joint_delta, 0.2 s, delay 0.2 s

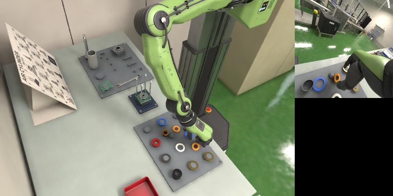R joints -57 96 101 11 64, 343 -407 58, 1 0 -100, 78 62 0, 31, tips 15 15 124, 15 79 125, 6 44 74, -10 40 66. Torso joints 813. Base. Camera 637 -837 881, -54 34 -77, 49 87 3

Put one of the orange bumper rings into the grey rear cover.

R500501500500500499t500500500i500501500m499500500r500500501 T454 B500500500
